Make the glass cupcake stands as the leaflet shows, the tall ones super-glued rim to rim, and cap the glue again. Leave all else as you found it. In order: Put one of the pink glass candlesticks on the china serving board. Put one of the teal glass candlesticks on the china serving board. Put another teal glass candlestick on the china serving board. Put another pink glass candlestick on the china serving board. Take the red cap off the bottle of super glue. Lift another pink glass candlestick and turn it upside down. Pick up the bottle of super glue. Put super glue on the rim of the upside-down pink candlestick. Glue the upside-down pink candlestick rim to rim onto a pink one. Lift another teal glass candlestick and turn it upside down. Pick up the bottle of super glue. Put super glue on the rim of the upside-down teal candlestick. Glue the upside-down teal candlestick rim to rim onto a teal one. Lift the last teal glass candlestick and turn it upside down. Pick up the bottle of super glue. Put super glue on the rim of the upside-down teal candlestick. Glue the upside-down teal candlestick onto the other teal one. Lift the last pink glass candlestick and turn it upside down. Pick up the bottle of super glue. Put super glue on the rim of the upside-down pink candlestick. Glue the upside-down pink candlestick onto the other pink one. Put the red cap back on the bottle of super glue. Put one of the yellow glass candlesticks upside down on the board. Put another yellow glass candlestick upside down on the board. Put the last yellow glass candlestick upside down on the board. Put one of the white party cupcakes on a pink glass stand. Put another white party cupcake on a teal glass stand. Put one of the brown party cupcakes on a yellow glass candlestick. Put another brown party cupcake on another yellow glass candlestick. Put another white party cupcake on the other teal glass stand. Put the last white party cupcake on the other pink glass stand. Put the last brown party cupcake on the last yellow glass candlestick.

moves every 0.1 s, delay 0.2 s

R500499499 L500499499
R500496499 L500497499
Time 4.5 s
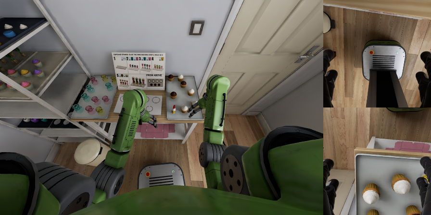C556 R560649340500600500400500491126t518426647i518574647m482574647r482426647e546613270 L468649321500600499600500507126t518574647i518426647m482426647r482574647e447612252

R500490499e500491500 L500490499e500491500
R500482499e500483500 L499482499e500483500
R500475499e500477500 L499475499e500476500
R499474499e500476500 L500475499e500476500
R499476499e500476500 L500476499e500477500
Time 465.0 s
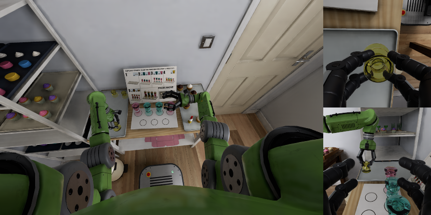C557 R504643353400500491491500600066t519459646i518541647m482541646r482459647e554614289 L416678330508599487507487401018t519522646i518488648m482483646r482520648e438615265

L510479510502506487500
L513479511503507484500
L514479511504508483500
L514479511504508483500
L514480511503507483500
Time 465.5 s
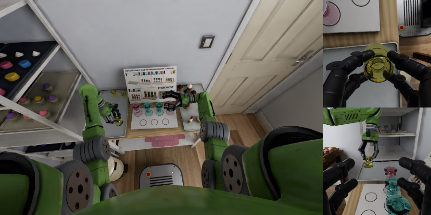C557 R504643353400500491491500600066t519459646i518541647m482541646r482459647e554614289 L422667335529595490493492401018t519522646i518488648m482483646r482519648e434607270

L515481512503506483500e489490517
L519482511502503482500e491496514
L522484510501500482500
Re500499502 L526486508500497482500e496500508
Re500498502 L530487506500495482500e498506504
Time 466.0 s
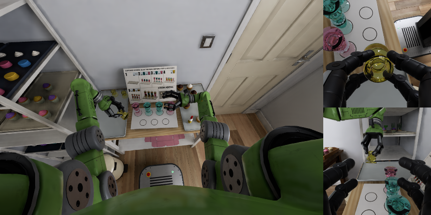C557 R504643353400500491491500600066t519459646i518541647m482541646r482459647e554614289 L432656342557582491484500401017t519521646i518488648m482484646r482520648e429602277

L531487506499495481500
L531488506499494481500
L531489507498494481500
L532490507498494482500
L533490506499494482500t499491497i500522489m500519492r500475489
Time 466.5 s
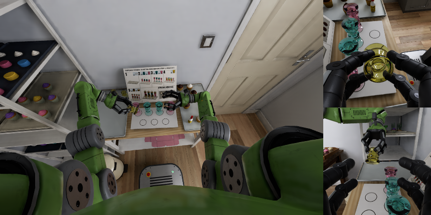C557 R504642353400500491491500600066t519459646i518541647m482541646r482459647e554613289 L449649346581558496494502400017t519521646i518489648m482484646r482520648e429603278

L534492504500495482500
L534494503500496481500
L533495503501496481500
L533497503501496482500
L532498504501496483500
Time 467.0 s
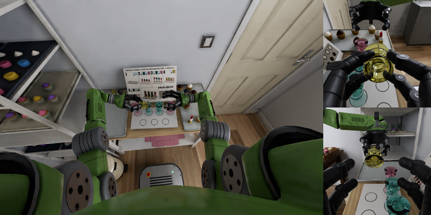C557 R504642353400500491491500600066t519459646i518541647m482541646r482459647e554613289 L467644349596529503503501400017t519521646i518489648m482484646r482520648e433608277

L529499504501496484500
L524499504501497486500
L517498502500498490500
L511498500500499494500
hold
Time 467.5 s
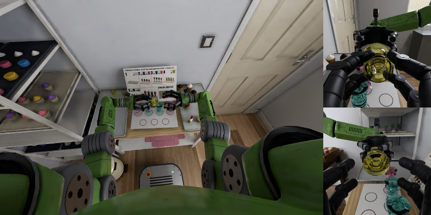C557 R504642353400500491491500600066t519459646i518541647m482541646r482459647e554613289 L481642352600503508508501400016t519521646i518489648m482484646r482520648e437613276

hold
hold
R498500499500500501500
R496500499e499505501
R493501498500499503500
R490501498500499504500 L501499499500500499500
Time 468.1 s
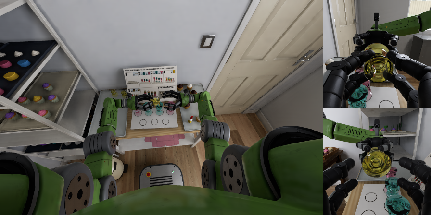C557 R503643353400499491491500600066t519459646i518541647m482541646r482459647e553614289 L482642352600501509509501400016t519521646i518489648m482484646r482520648e437614276

R487501498500499504500
R485501498500499503500
R486500498500499503500
R487499497
R489499497 Li501521490m501519492r501474488
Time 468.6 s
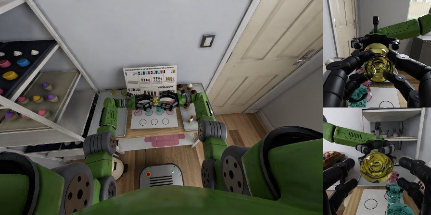C557 R497643353401493489489499599066t519459646i518541647m482541646r482459647e551615291 L482641352600501509509501400016t519521646i518489648m482484646r482520648e437614276

R490499497 L500499498
R492498497
R495499498
hold
Re500521495
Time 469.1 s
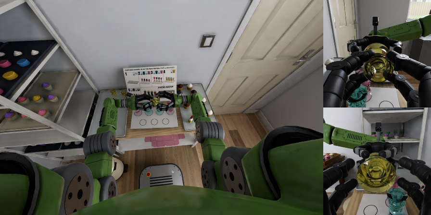C557 R492642352401492488488499599066t519459646i518541647m482541646r482459647e549616289 L482642352600501509509501400016t519521646i518489648m482484646r482520648e438614276

R500499499 L500499499
hold
Rt500503500i500497500m500497500r500503500
Rt500505500i500495500m500495500r500505500
Rt500505500
Rt500505500i500495500m500495500r500505500
Rt500505500i500495500m500495500r500505500 Li501521490m501519491r501474488
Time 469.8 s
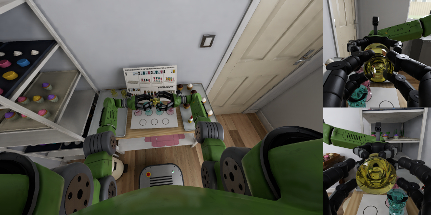C557 R491642352401492488488499599059t519462646i518538647m482538646r482462647e549616289 L482642352600501509509501400016t519521646i518489648m482484646r482520648e437614276

Rt500505500i500495500m500495500r500505500 Li501521490m501519491r501474488
Rt500505500i500495500m500495500r500505500 Li501521490m501519492r501474488
Rt500505500i500495500m500495500r500505500 Li501521490m501519492r501474488
Rt500505500i500495500m500495500r500505500 Li501521491m501519492r501474488
Rt500505500i500495500m500495500r500505500 Li501521491m501519492r501474488
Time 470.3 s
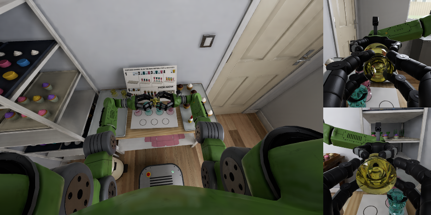C557 R491642352401492488488499599046t519470646i518531647m482531647r482469647e549616289 L482642352600501509509501400016t519521646i518489648m482484646r482520648e437614276

Rt499500500i500495500m500495500r500505500 Li501521491m501519492r501474488
Rt500499500i500495500m500495500r500505500 Li501521490m501519492r501474488
Ri500495500m500495500r500506500 Li501521490m501519492r501474488
Ri500495500m500495500r500501500 Li501520490m501519492r501474488
Ri500499500m500499500r500500499 Li501520490m501519492r501474488
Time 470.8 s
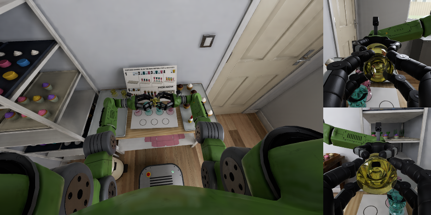C557 R491642352401492488488499599036t518472647i518524647m482524647r482474647e549616289 L482642352600501509509501400016t519521646i518489648m482483646r482519648e437614276

Rt500506499i500492498m500493498r500509497 Lt499492498i502520490m501519492r501474488
Rt500511497i500485495m500486495r500518494 Li502520491m501519492r501474488
Li502520490m502519491r501474487
Rr500516496 Li502520490m502519491r502474487
Li502520490m502519491r502474487
Ri500486495r500514496 Li502520491m502519492r502474488
Li502520491m502519492r502474488
Li502520491m502519492r502474488
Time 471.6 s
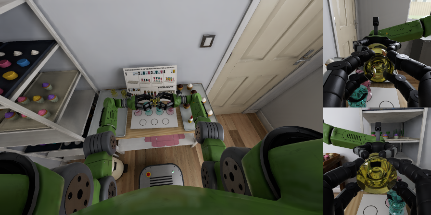C557 R491642352401492489489499599030t519475646i518521646m482520646r482476646e549616289 L482641352600501509509501400017t519522646i518489648m482483646r482520647e438614276

Lt500493498i501515493m501515494r501480492
Lt500498499i500505498m500505498r500493498
Lt500501500i500499500m500499500r500501500
Lt500502500r500502500
Lt500502500i500498500m500498500r500503500
Lt500502500i500498500m500497500r500503500
Lt500506500i500493499m500493500r500507500
Lt500511500i500481498m500488500r500511499
Lt500514500i500475498m500485500r500513499
Lt500509500i500482499
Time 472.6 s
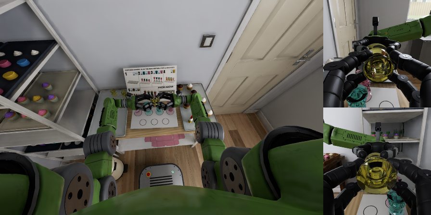C557 R491642352401492488488499599030t519475646i518521646m482520646r482477646e549616289 L482641352600501509509501400032t519529646i518481647m482476646r482527647e437614276

Lt500503501i500491500
Lt500499500r500502500
hold
Lm500499501
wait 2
R501499499 L498500499t500499500i500502500m500502500r500498500
R503499499e501504501 L496500499t500494500i500509499m500509499r500491499e499504500
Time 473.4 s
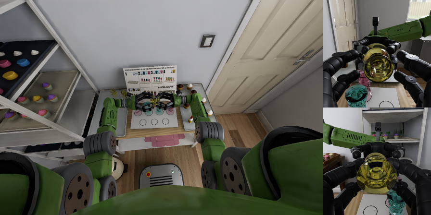C557 R491642352401492488488499599030t519475646i518521646m482520646r482477646e549616289 L482641352600501509509501400057t519536646i518463647m482464647r482536647e437614276

R505499499 L493499498t500499500i500502500m500503500r500498500
R507499499 L490499498t500493499i500510498m500510498r500490498
R509498499 L487499498t500501500i500498500m500497500r500503500
R510499500 L485500497
R509499499502498499500 L482500498500500502500i500495501
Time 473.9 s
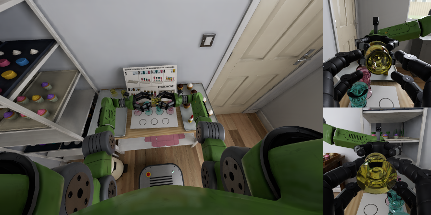C558 R496641352401492490490499599030t519475646i518521646m482520646r482477646e551615288 L480640352600501508508501400044t519531646i518471646m482472646r482529646e437613277

R508499499503497498500 L480500499500500505500
R507499498506495495500 L476500501500501508500
R505499497509493493500 L473500502500502512500
R503499496512491491500 L471500505499502515500
R502499494513490490500 L469501506499503518500
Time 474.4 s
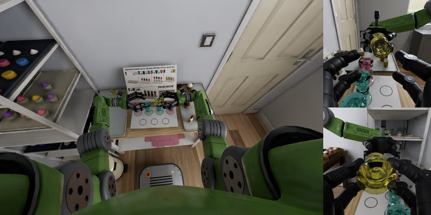C558 R500641351402500482482492598030t519475646i518521646m482520645r482477646e553613292 L468641353599512507507502400051t519534646i518466647m482466646r482534646e432610279

R503498494513489490500m500490497 L467501506499503519500
R503498495513489490500 L467501506499503519500
R502498495513489490500 L467502506499503519500
R501499495513489490500 L469502506500503519500
R502499494513490490500 L471503506501503520500
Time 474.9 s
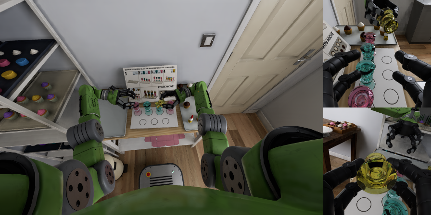C558 R502642348409523467461475589030t519475646i518521646m482520646r482477646e552608295 L451643356590543502501501400051t519534646i518466647m482466646r482534646e426602286

R502498494513490490500 L473505507502503520500
R502499494513489490500 L476508507504503519500
R502498495514489490500 L478509507505504519500
R502498495513489490500 L480511506505505519500
R502499494513489489500 L480511505505505520500
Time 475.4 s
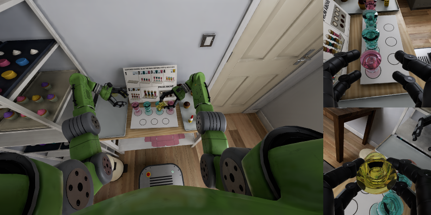C558 R503643346422548459440464572030t519475646i518521646m482520646r482477646e549604295 L436648361571570500494505400051t519534646i518466647m482466646r482534646e423600290

R502501494513490489500 L480510505505504519500
R502502494513490490500 L480510505506504519500
R502503494513489490500 L480511505506505519500
R502505495513489490500e492494493 L480512504505505519500
R502507496513490490500 L481513505505504519500
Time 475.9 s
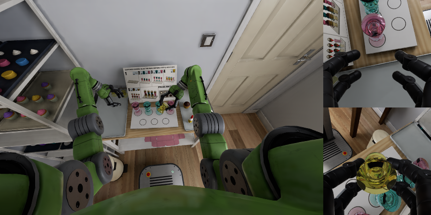C558 R505645343444574461419464547030t519475646i518521646m482520645r482477646e545603291 L422656364541591503481511402051t519534646i518466647m482466646r482534646e426605291

R502508497513490490500 L482513506506504519500
R501508496513489490500 L483514505505504517500
R502508496513489490500 L486515504504504514500
R502509495513490490500e493504487 L490517502503503511500
R502510495513490490500 L494518501503501507500
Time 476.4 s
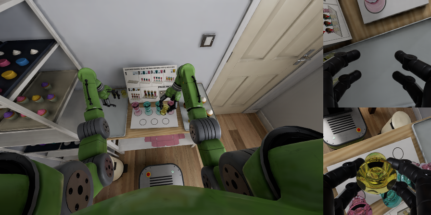C558 R506650343464589471408470525030t519475646i518521646m482520645r482477646e541606286 L413663368515599508472512405051t519534646i518466647m482466646r482534646e429613290

R502509496513489490500t499509498i501488497r501514496 L498518499
R502510496513489490500 L500517498501500501500
R502510496513490490500r501514496e496512484 L501512499
R502512495512491491500i501487496m501490497r501513496 L501507499
R502513496510493493500t500509497i501486495m501489497r501514495
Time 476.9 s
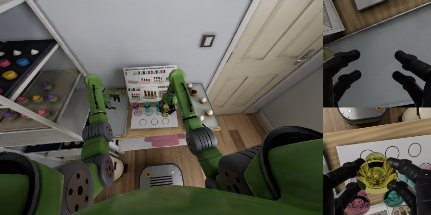C558 R508657342487599490401487499030t518475646i518521646m482520646r482477646e538613277 L411673368509599510470512405052t519534646i518466647m482466646r482534646e430618289

R502517497507495495500t500510497i501484495m501487496r501516495 L501500498
R501520499504497497500t500508497i501488496m501490497r501513496 Le499512504
R501523501i501488496m501490497r501513496
R500524502501499499500i501488496m501490497r501513496
R500523502t500509497i501487496m501489497r501514495 Le499508504
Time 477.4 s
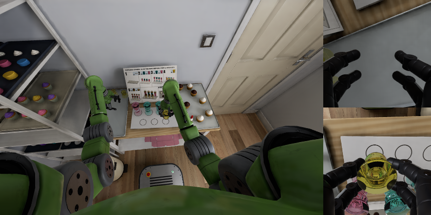C557 R507668342495600498401494490030t519475646i518521646m482520646r482477646e536622273 L409674368509599510471512405052t519534646i518466647m482466646r482534646e429620289

R500521501t500510497i501485495m501487496r501516494
R501519501t500512496i501483494m501485495r501518493 Le499507504
R502516500t499510497i501485495m501487496r501516494
R502514499t499509498i501487496m501489497r501514496
R501511499t499508498i501488497m501490497r501513496
